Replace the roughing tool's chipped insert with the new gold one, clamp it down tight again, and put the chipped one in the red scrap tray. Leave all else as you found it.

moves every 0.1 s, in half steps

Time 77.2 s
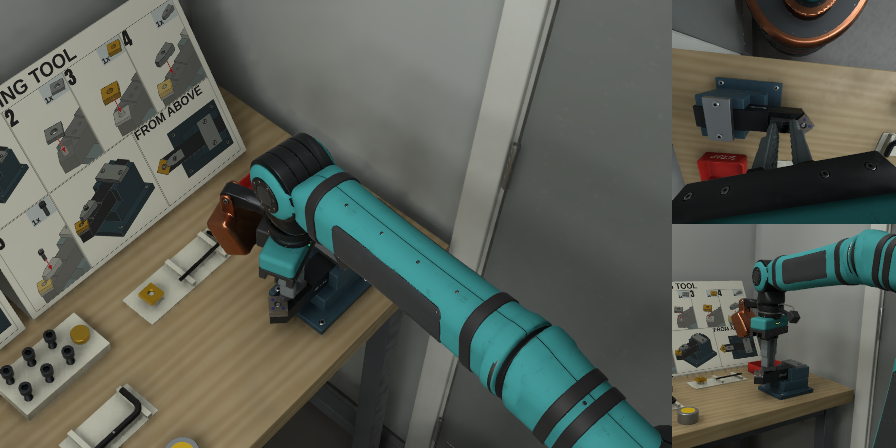C554 R502819452500600500452500412016

R504496498501632502500
R502496499500632500500
R501498498500632500500
R499500497501632498500
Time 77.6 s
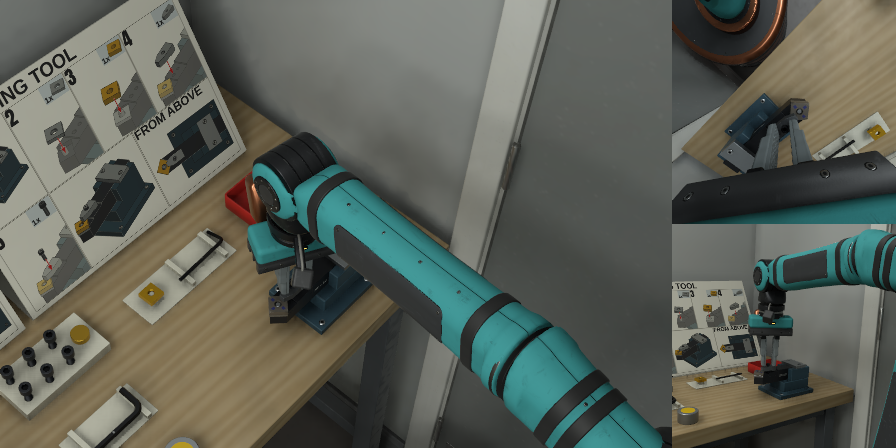C554 R502819452500600500403500476016

R501500496500632498500
R500498498500632500500
R502498500500634500500
R502498499500634500500
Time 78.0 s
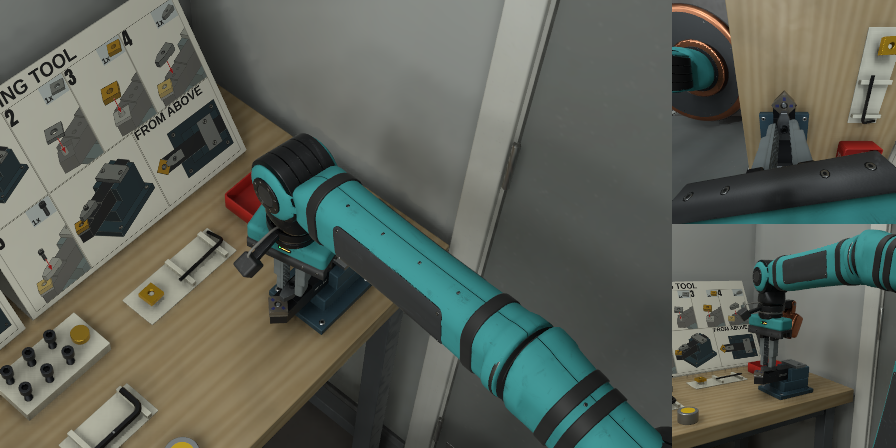C554 R502819452500600500417500556016

R502498499500632500500
R501498499500632500500
R501498498500632500500
R501498498500630500500
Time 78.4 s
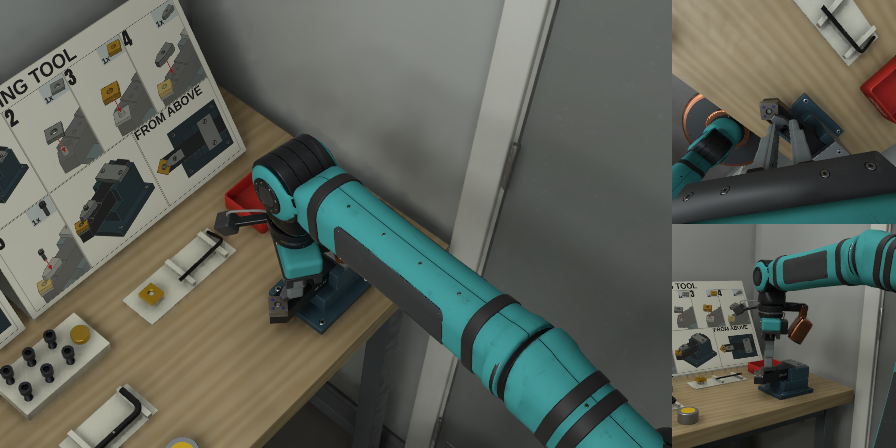C554 R502819452500600500486500599016

R502498498500596500500
hold
hold
R502498499500502500500
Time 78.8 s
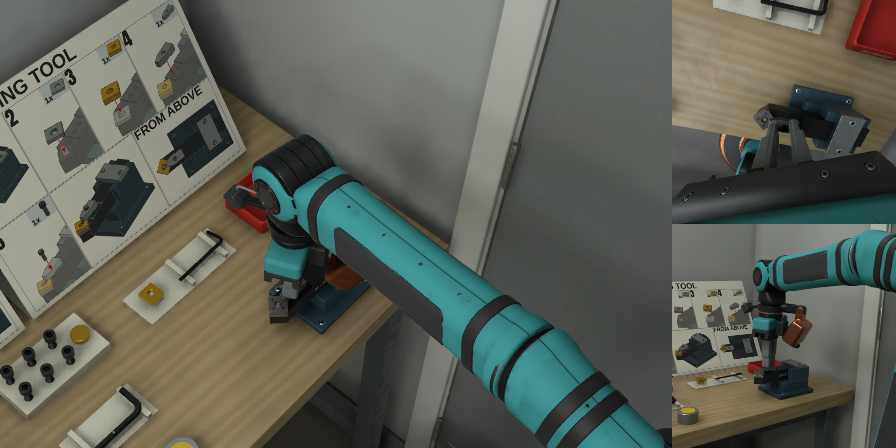C554 R502819452500600500528500596016

hold
hold
R499498498500470500484
R499498498500438500500
R500496498500404500500
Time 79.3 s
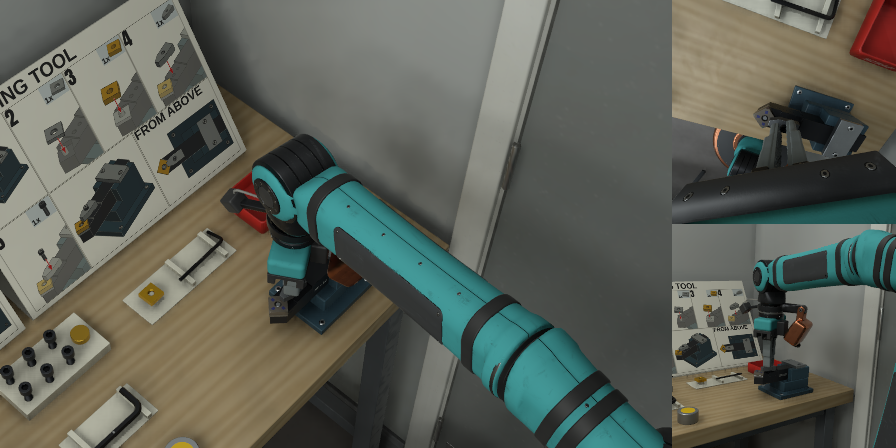C554 R502819452500600500513500599008

R500496498500384500500
R500496498500370500500
R500496498500366500500
R499496497500366500500
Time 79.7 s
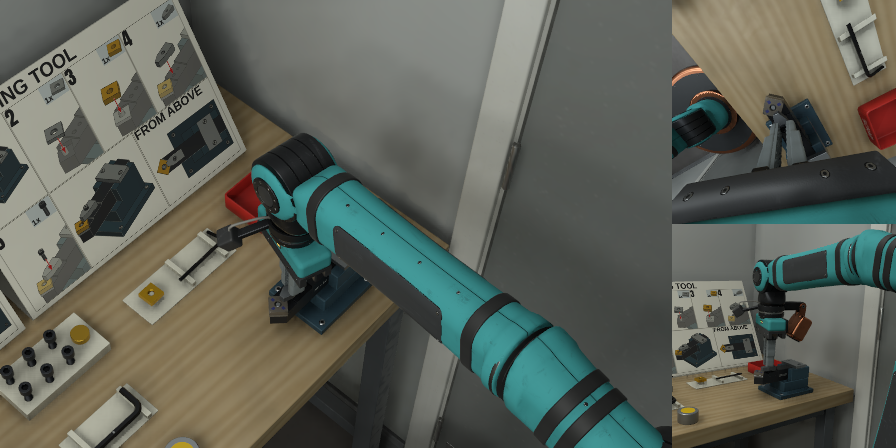C554 R502819452500600500441500581008

R500496497500366500500
R500496497500366500500
R501496497498366501500
R501496496498366501500
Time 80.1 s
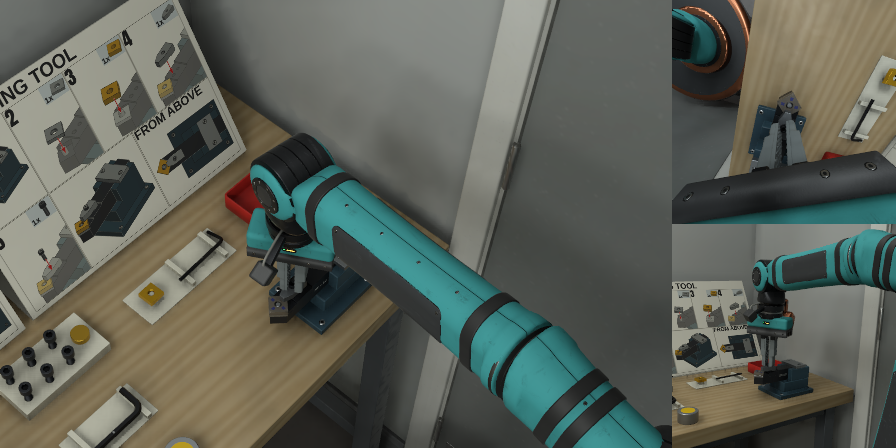C554 R502819452500600500401500510008

R502496496498366500500
R500496496500366502500
R501498496499366502500
R502498497499366502500
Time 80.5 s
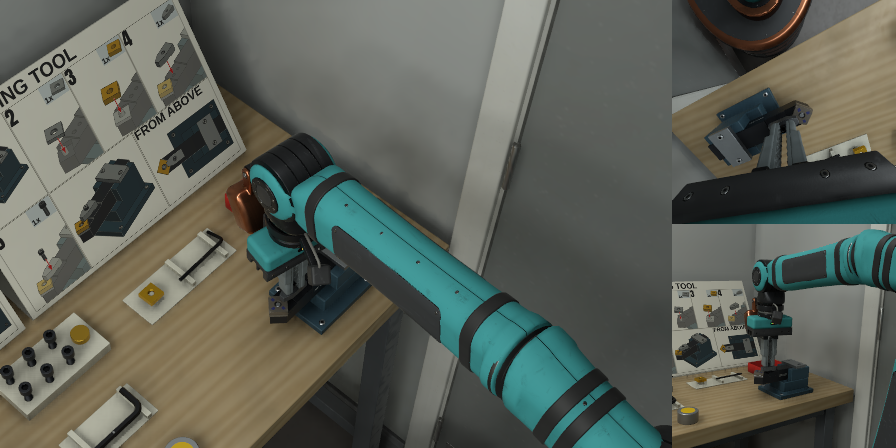C554 R502819452500600500426500433008

R501498496500366500500
R502498496500366500500
R503498497500366500500
R503498497498368500500
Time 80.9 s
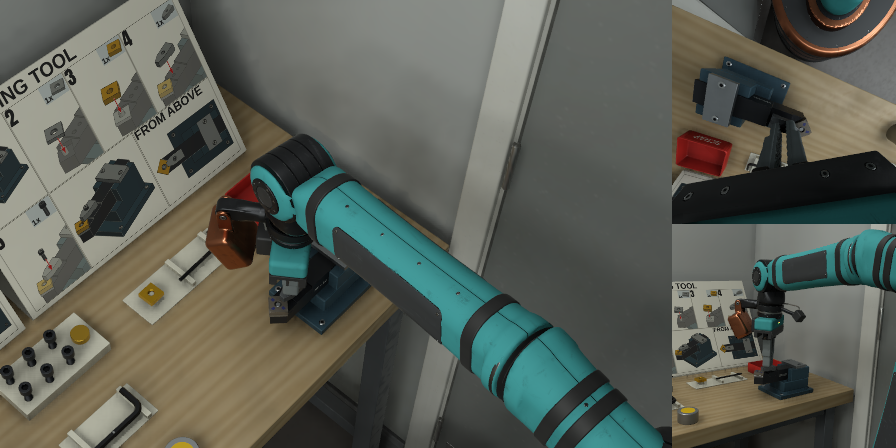C554 R502819452500600501500501400008

R502498498498368498500
R502498498500366498500
R503498499500366500500
R501498498500366500500
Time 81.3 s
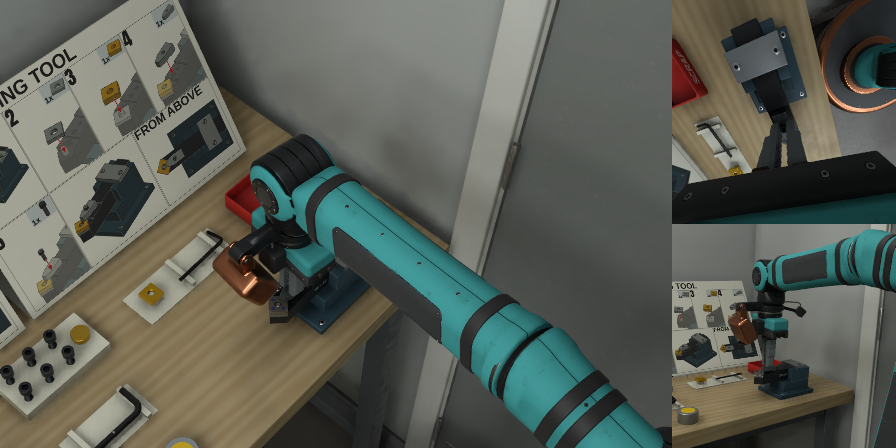C554 R502819452500600500574500433008

R501498499500368500500
R502498499500368500500
R502498499500368500500
R500498500500370500500
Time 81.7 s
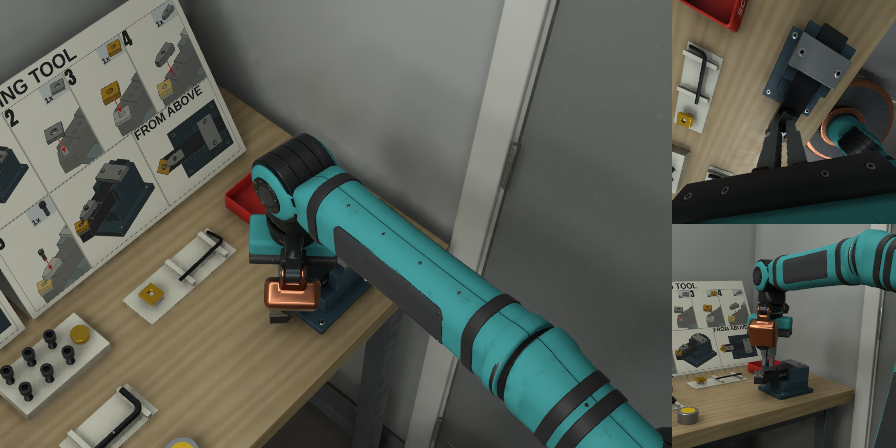C554 R502819452500600500600500509008

R500498500500404500500
R500498500500450500500
hold
hold
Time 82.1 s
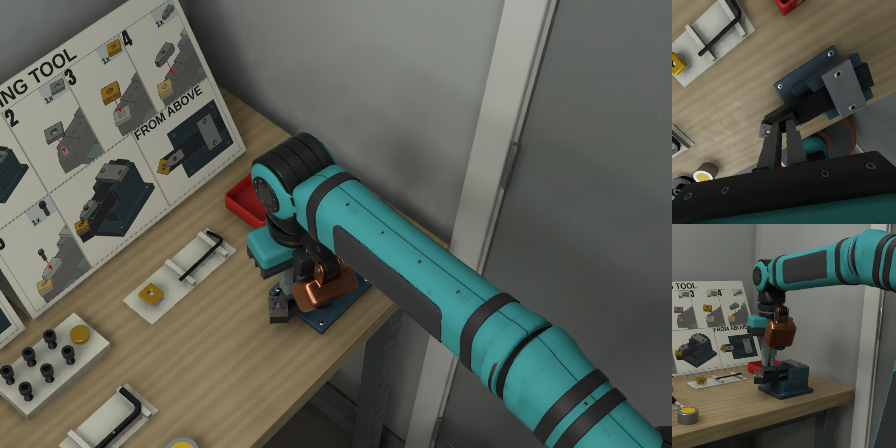C554 R502819452500600499587500550008

hold
R500498500502530501514
R500498500502562501507
R501498498500598500500
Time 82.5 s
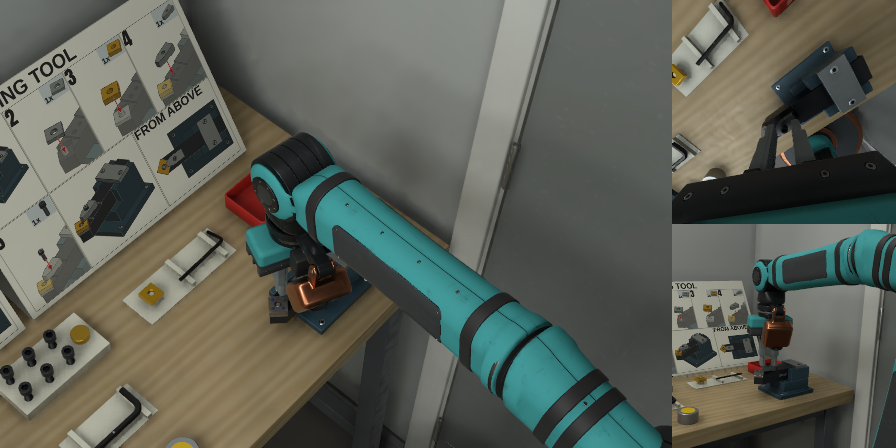C554 R502819452500600500593500536015

R503498499500616500500
R502498498500628500500
R502498500500632500500
R502498498500634500500
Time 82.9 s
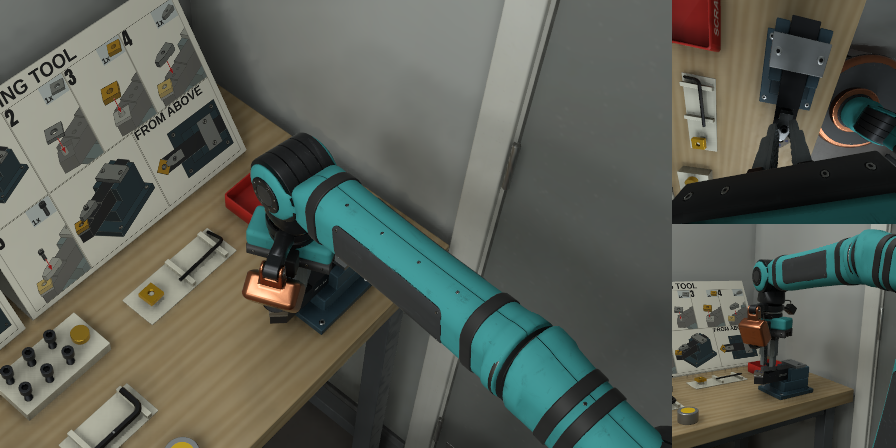C554 R502819452500600500592500461015

R502498499500632500500
R502498499500632500500
R501496499500632500500
R501498498502632501500
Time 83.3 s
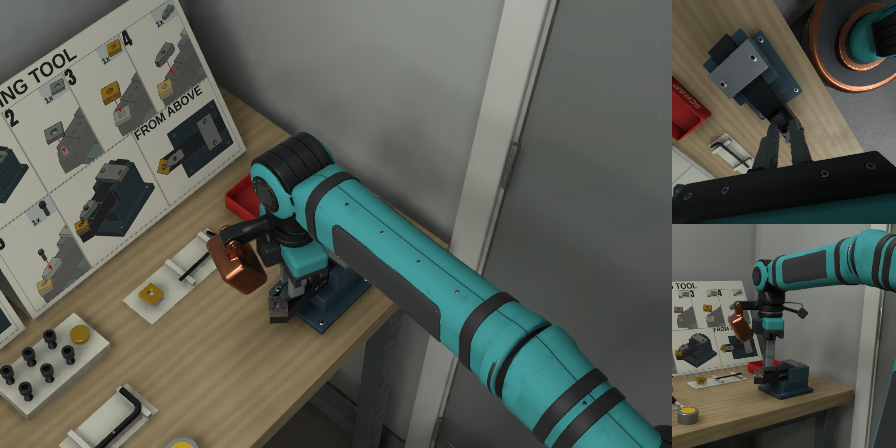C554 R502819452500600499533499406015

R501498498502632501500
R502498498502632500500
R502498498500632500500
R501498498500632500500
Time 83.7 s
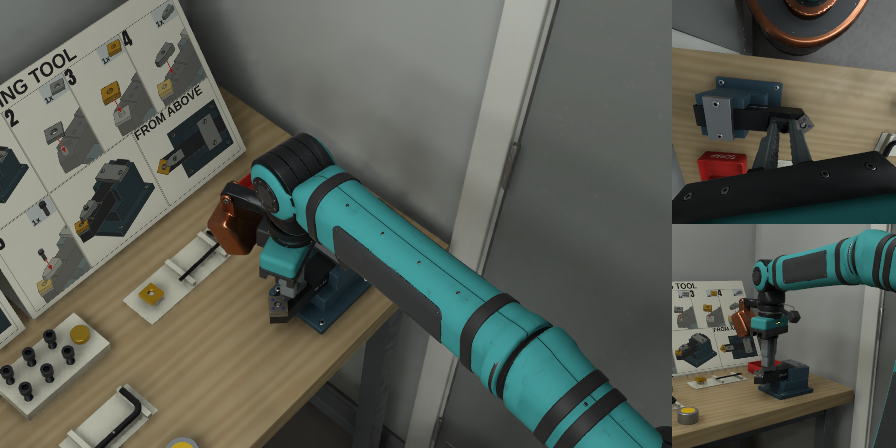C554 R502819452500600500453500412015

R501498497500632500500
R502498499500634500500
R501498498500634500500
R501498498500632500500
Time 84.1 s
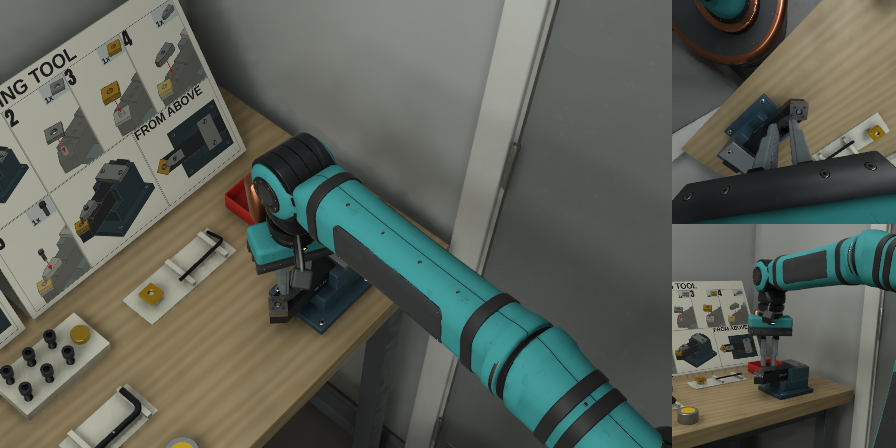C554 R502819452500600499403500476015

R500496498500632498500
R500496498500632498500
R500498500500632500500
R502498499500632500500
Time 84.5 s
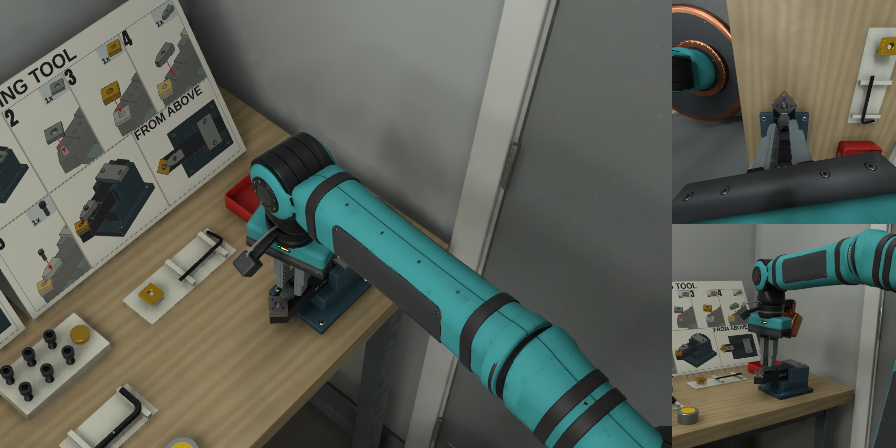C554 R502819452500600500417500555015

R503498501500632500500
R501498499501632499500
R500498500501632498500
R501498498500630500500
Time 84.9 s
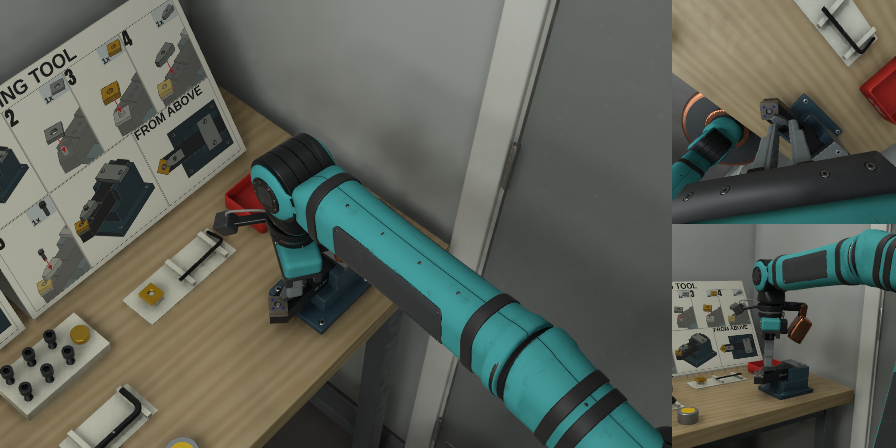C554 R502819452500600500485500599015

R500498500500596500500
R502498498500550500500
hold
hold
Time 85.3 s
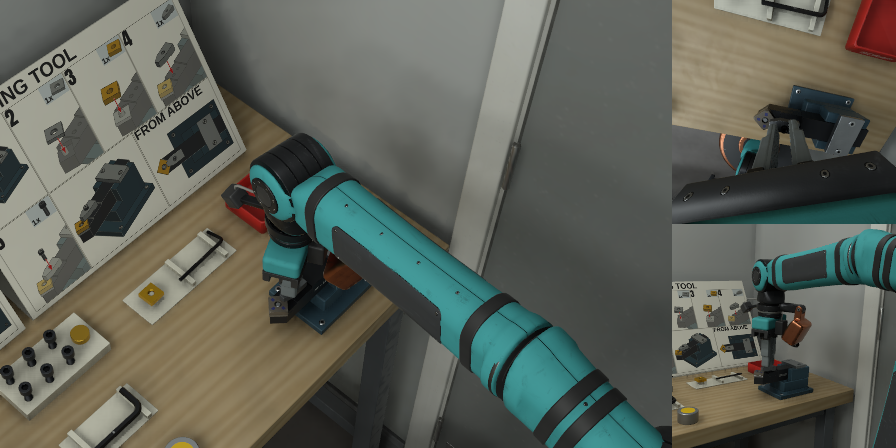C554 R502819452500600500527500596015

hold
R502498499500470500485
R502498499500440500500
R502498500500404500500
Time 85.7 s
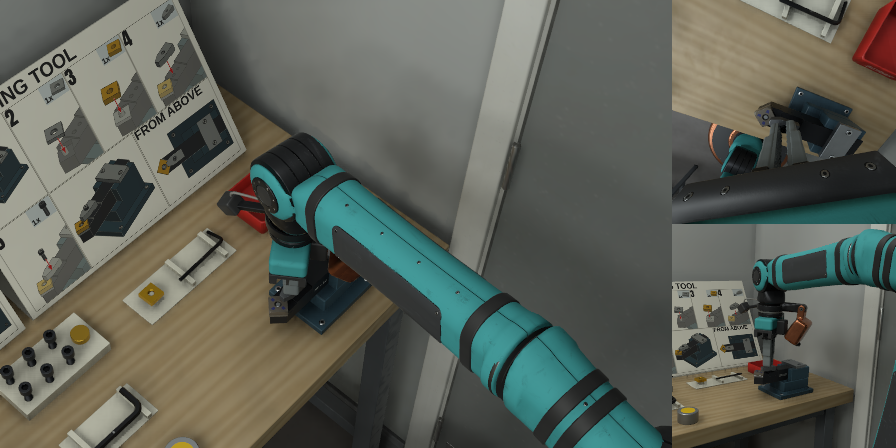C554 R502819452500600500505500600009

R502498498500384500500
R502498498500372500500
R502498499500368500500
R503498499500366500500
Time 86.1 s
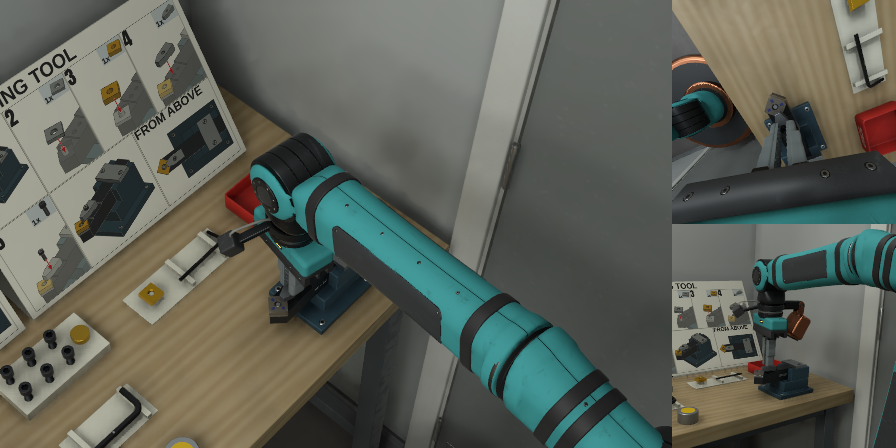C554 R502819452500600500432500573009

R501498498500366500500
R502498499500368500500
R502498499498368501500
R501498498498368501500
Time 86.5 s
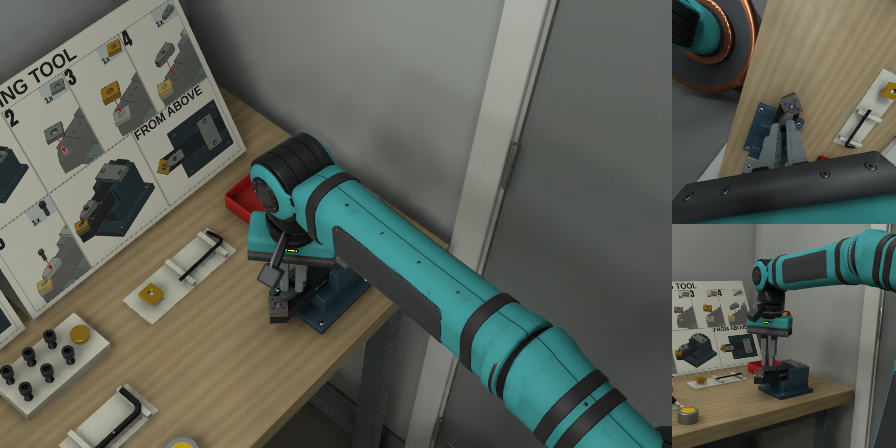C554 R502819452500600500400500499009

R502498498500368500500
R500498498500368502500
R501498498499368502500
R501498498499368502500
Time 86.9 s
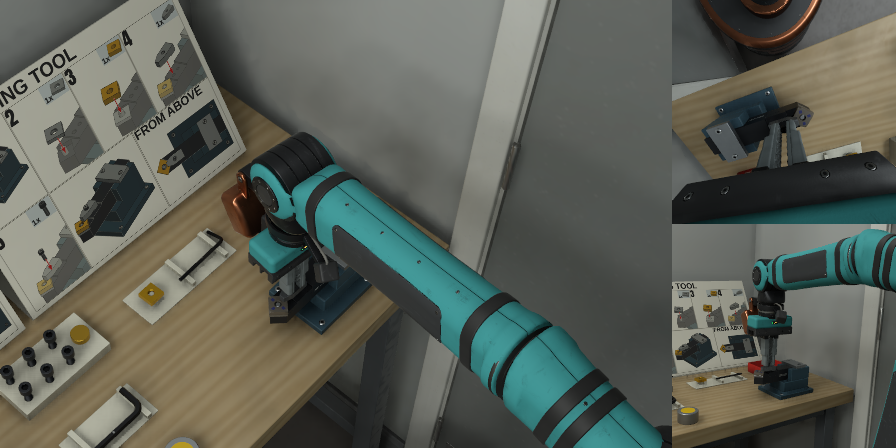C554 R502819452500600500433500425009

R500498497500368500500
R500498497500368500500
R501498497498368501500
R502498498498368502500
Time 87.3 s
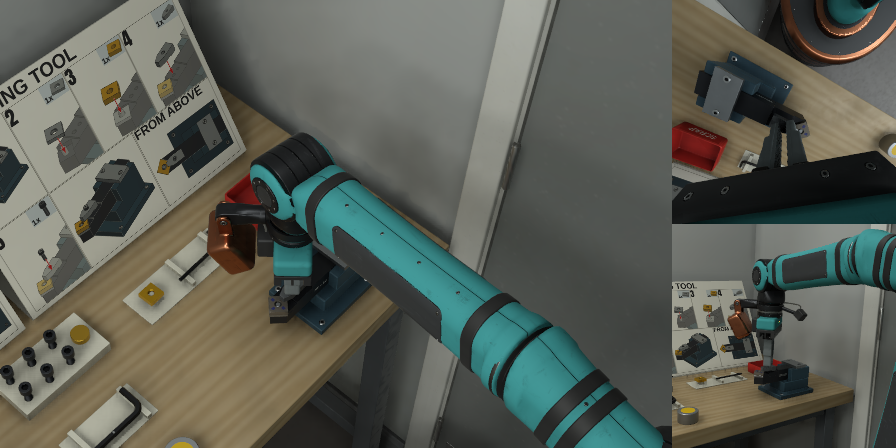C554 R502819452500600500510500401009

R500498498498366500500
R500498498500366500500
R501498498500368500500
R501498498499368502500
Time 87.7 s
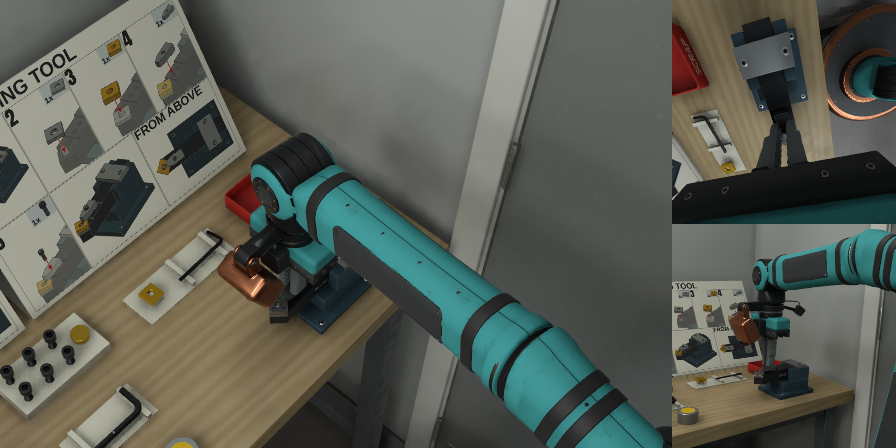C554 R502819452500600500581500441008

R501498499500368500500
R501498497500368500500
R501498497500368500500
R502498498500370500500
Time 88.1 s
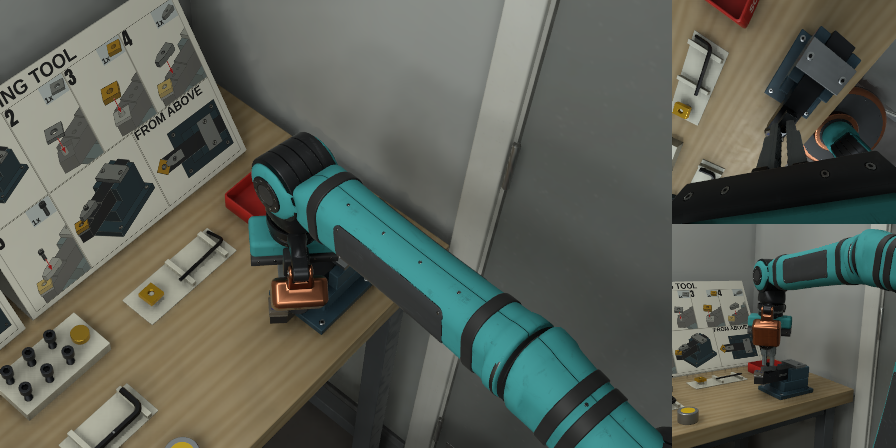C554 R502819452500600500598500520008

R502498498500404500500
R501498498500450500500
hold
hold
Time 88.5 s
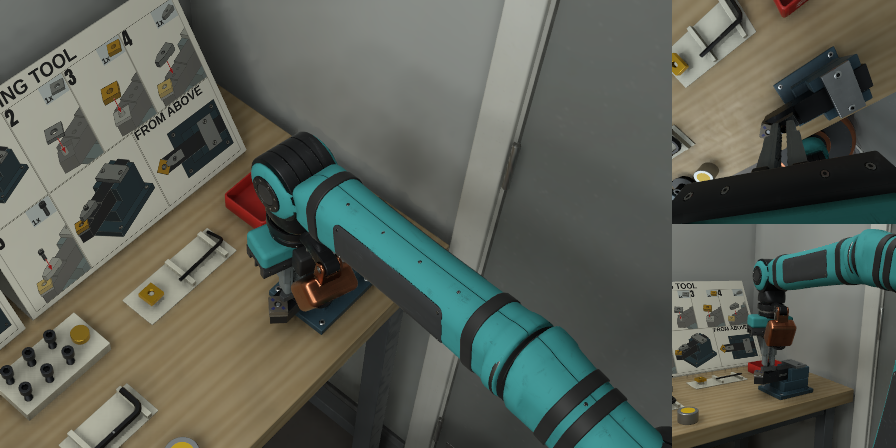C554 R502819452500600500587500550008

hold
R501498498500528500514
R501498498500560500507
R501498498500596500500
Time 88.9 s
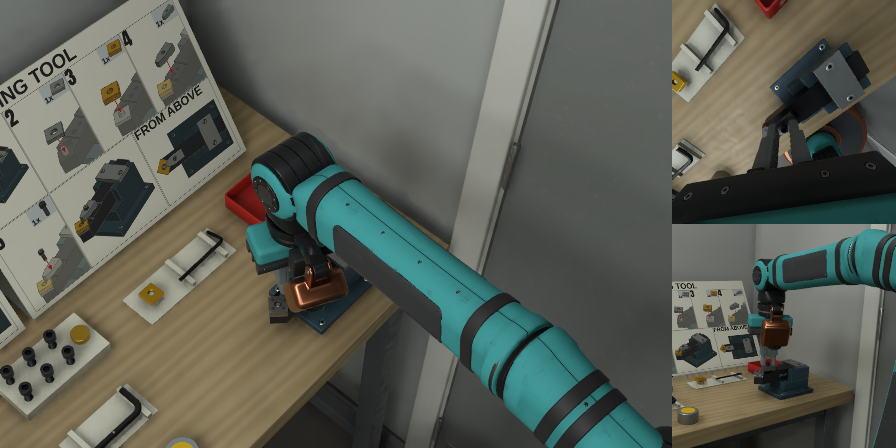C554 R502819452500600500596500529015

R503498499500616500500
R502498498500628500500
R502498498500632500500
R502498498500632500500
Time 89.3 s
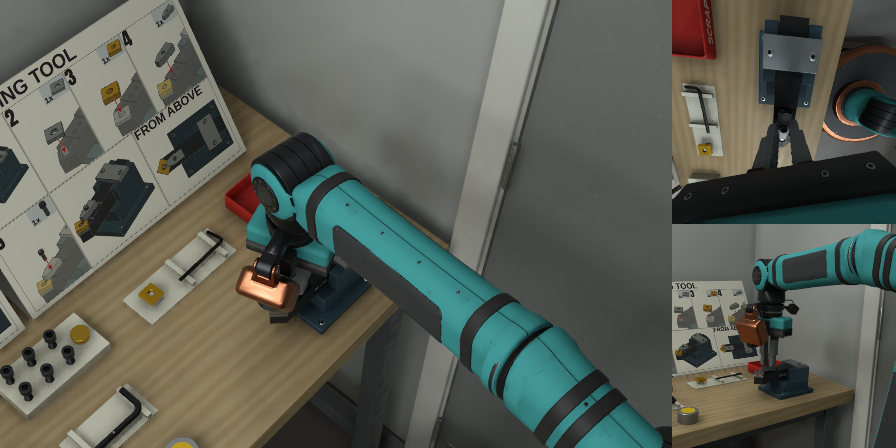C554 R502819452500600500588500452015

R502498499500632500500
R502498499500632500500
R501498499500632500500
R501498498500632500500
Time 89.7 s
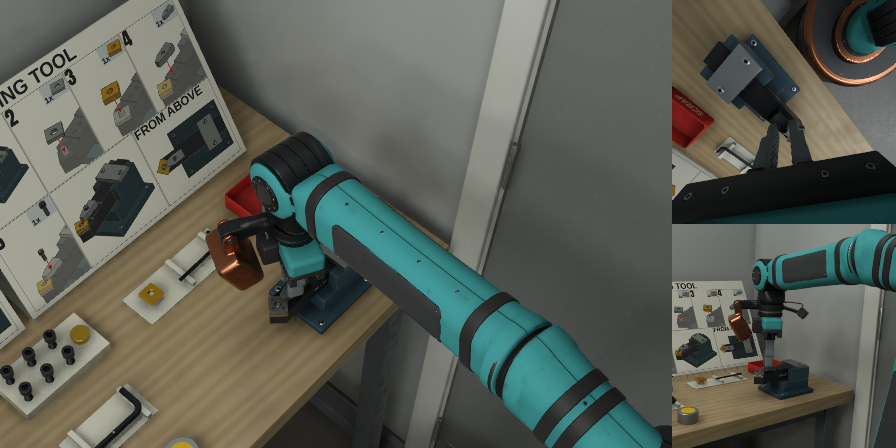C554 R502819452500600499524499403015

R503498499502632501500
R502498500502632500500
R502498498502632500500
R501498498500632500500
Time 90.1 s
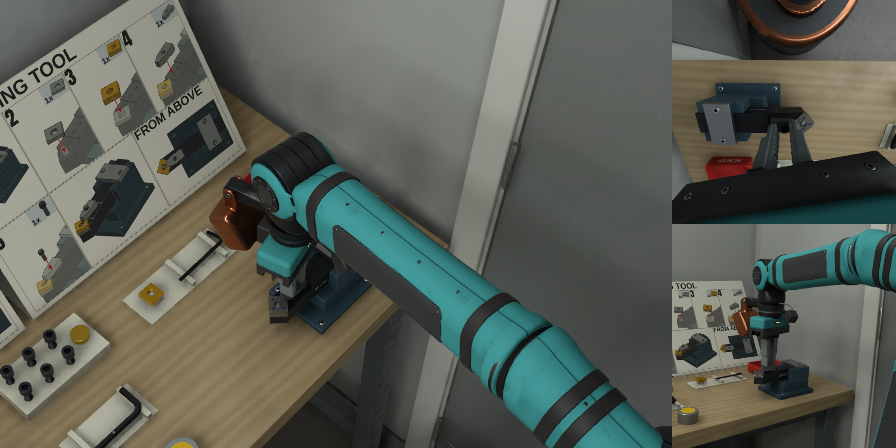C554 R502819452500600500445500417015

R502498499500632500500
R500498500500632500500
R500498500500632500500
R501498498500632500500
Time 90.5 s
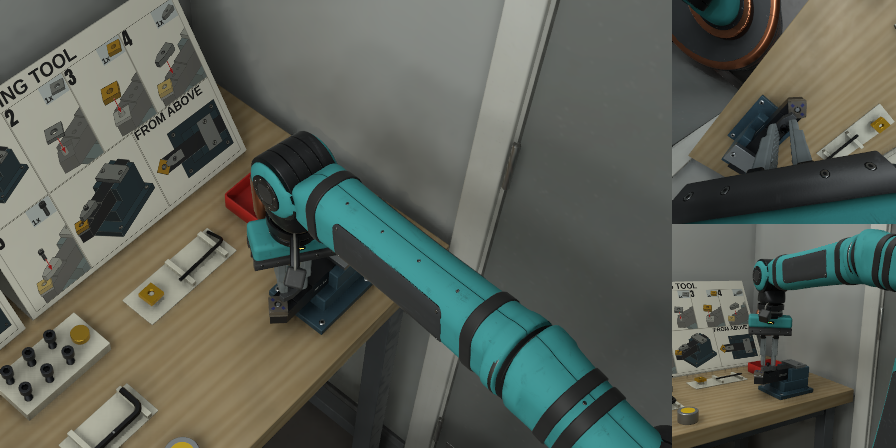C554 R502819452500600499401500485015

R502498499500632500500
R502498498502632498500
R502498498502632498500
R501498497500632500500
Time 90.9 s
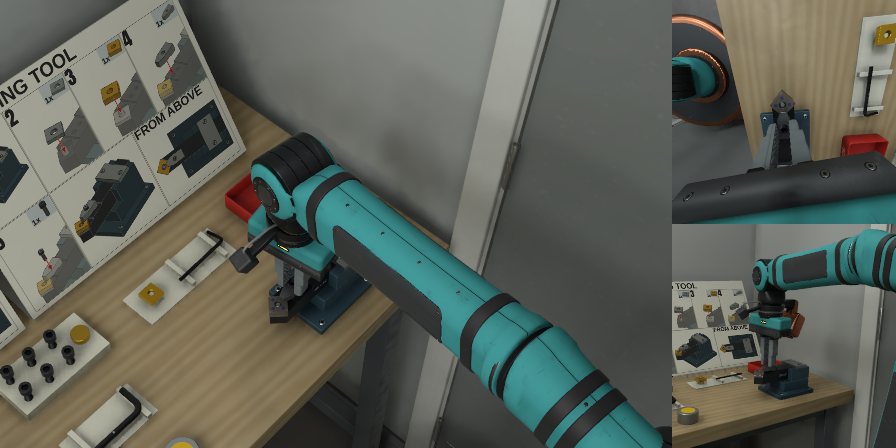C554 R502819452500600500422500563015

R501498497500632500500
R501498499500632500500
R500498500500632500500
R500498500500630500500
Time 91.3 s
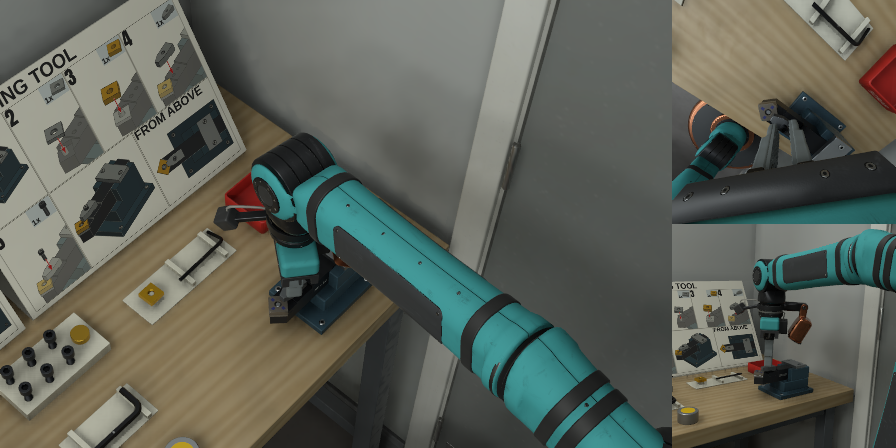C554 R502819452500600500494500600015

R500498498500596500500
R502498498500550500500
hold
hold
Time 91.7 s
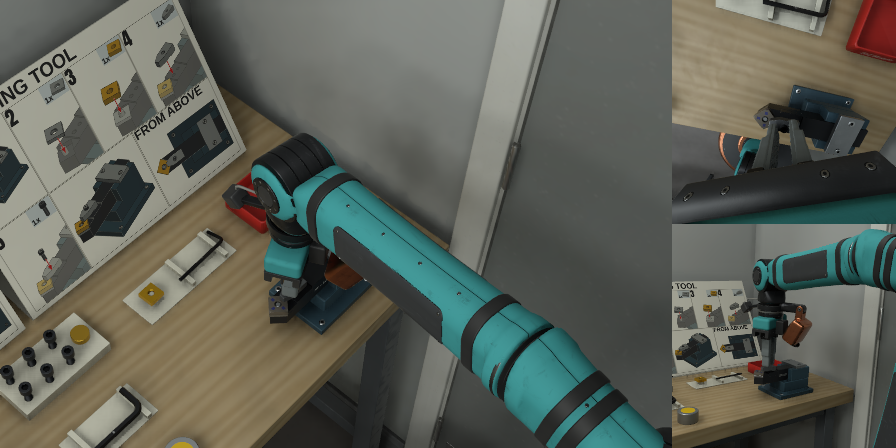C554 R502819452500600500526500597015

hold
R500496500500470500484
R500496500500440500500
R500496498500404500500
R500496498500384500500
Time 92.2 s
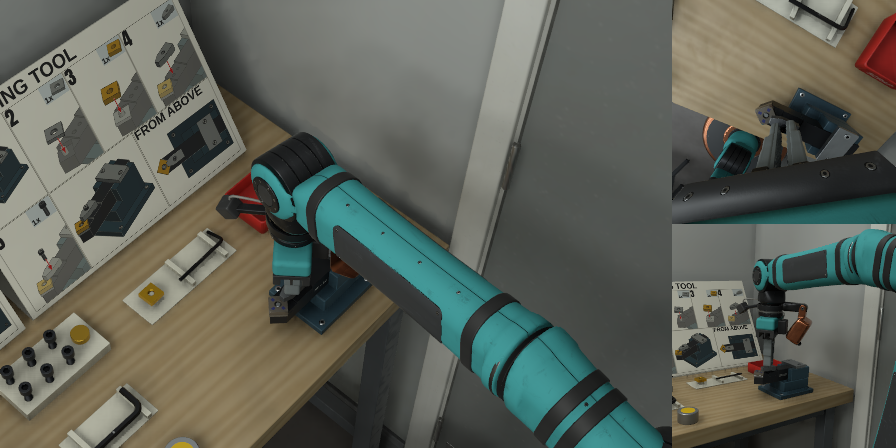C554 R502819452500600500495500600009

R500496498500370500500
R500496498500368500500
R500496500499366502500
R500496500499366502500
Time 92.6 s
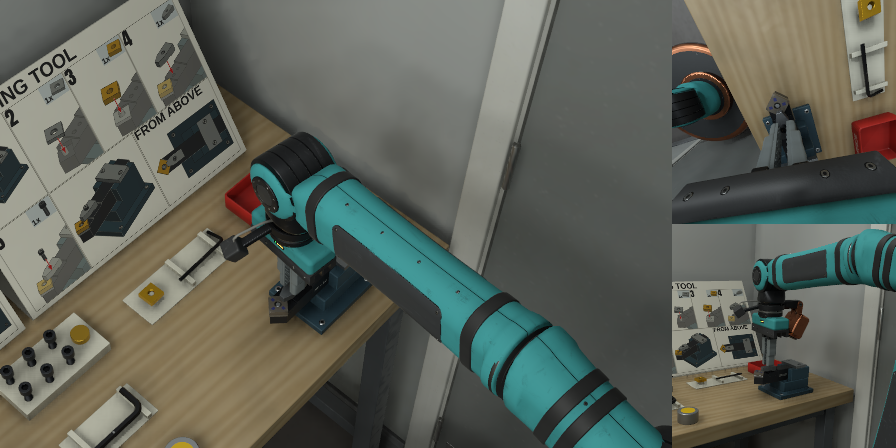C554 R502819452500600500424500565009

R502496499498368501500
R502496499501368502500
R501498498501368502500
R500498498500368502500
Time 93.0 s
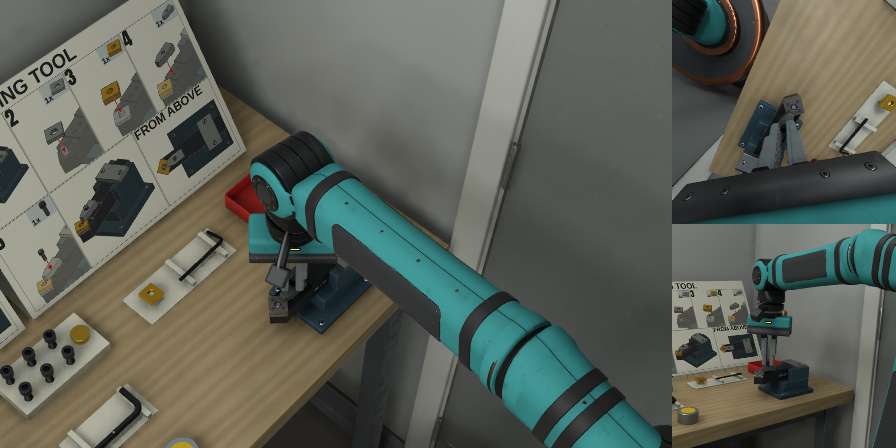C554 R502819452500600500401500487009

R500498498500368502500
R501498498499368502500
R501498498499368502500
R501498499499368501500
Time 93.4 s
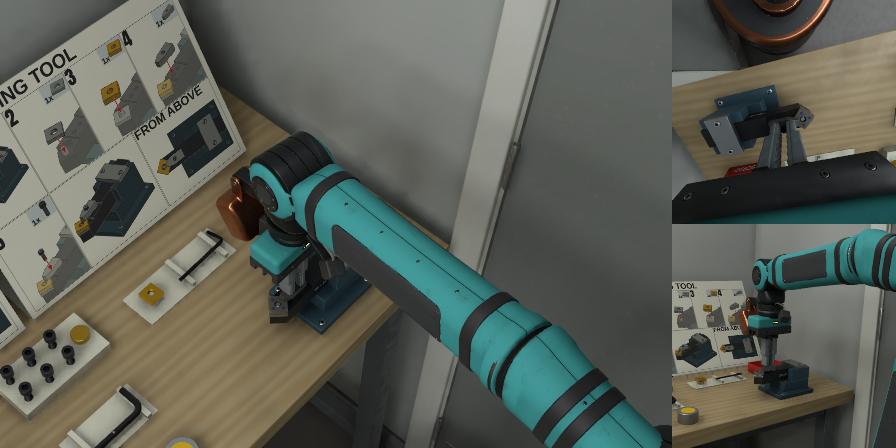C554 R502819452501600500442500418009

R500498497498368501500
R501498497500368500500
R502498498500368502500
R502498498500368502500
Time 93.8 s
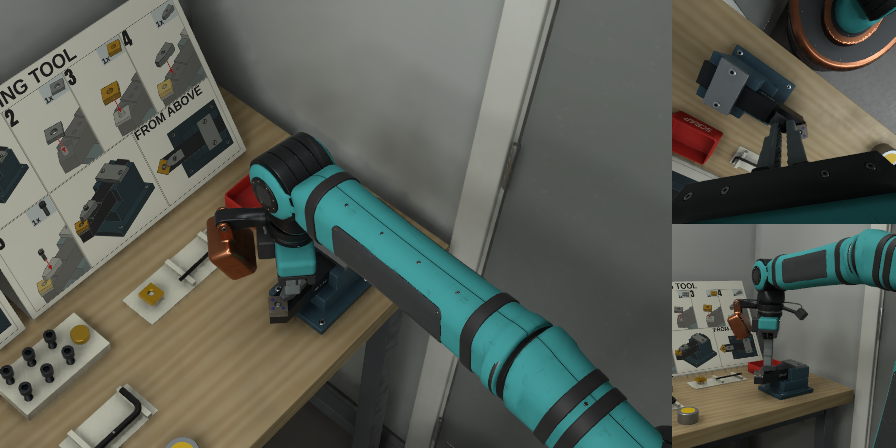C554 R502819452500600500521500402009

R502498498498368500500
R501498498498368499500
R501500498500368500500
R501500499500368500500
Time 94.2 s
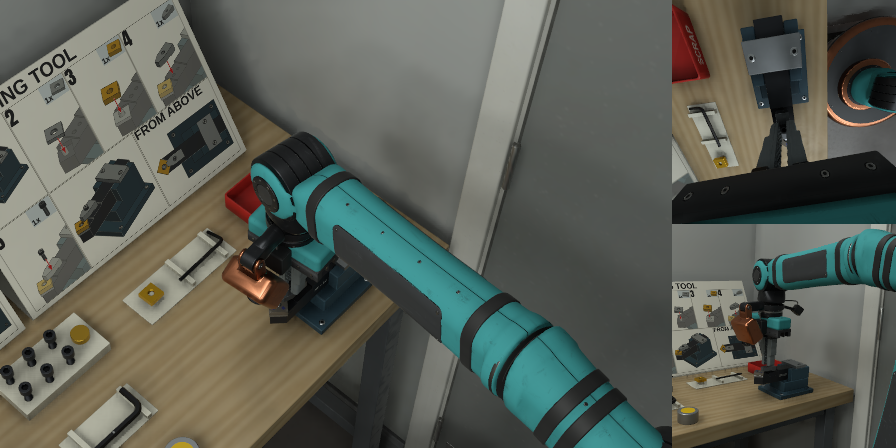C554 R502819452500600500587500450009

R502500499500368500500
R502500499500368500500
R502500498500372500500
R500500498500406500500
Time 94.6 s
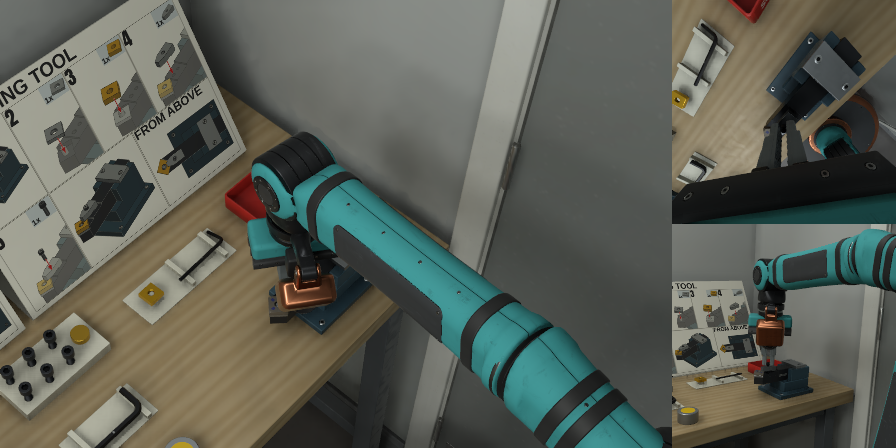C554 R502819452500600500596500530009

R501500498500450500500
hold
hold
hold
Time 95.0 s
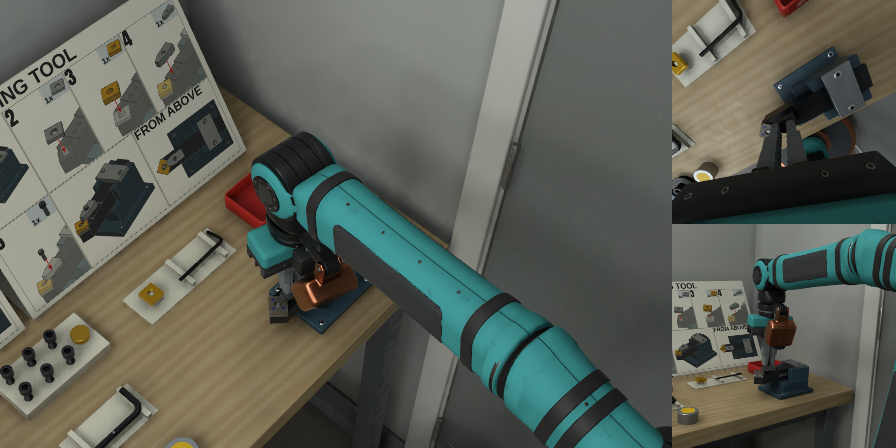C554 R502819452500600500587500550009

R501498498500530500515
R501498498500562500507
R501498498500598500500
R501498498500616500500
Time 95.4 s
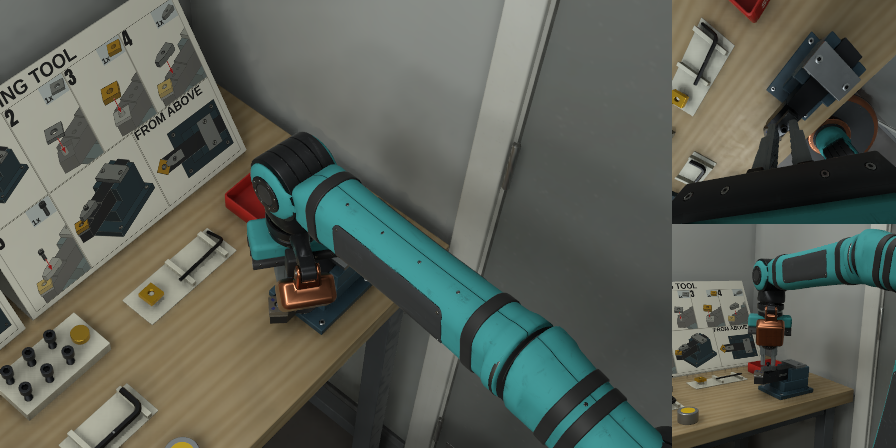C554 R502819452500600500599500511016

R502498498500628500500
R502498498500632500500
R502498500500632500500
R502498499500632500500
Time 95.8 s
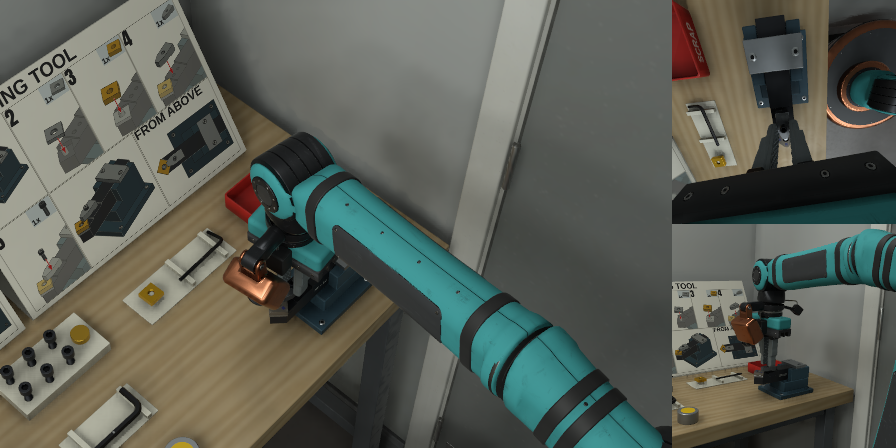C554 R502819452500600500576500435016

R502498499500632500500
R501498499500632500500
R501498498500632500500
R501498498502632501500
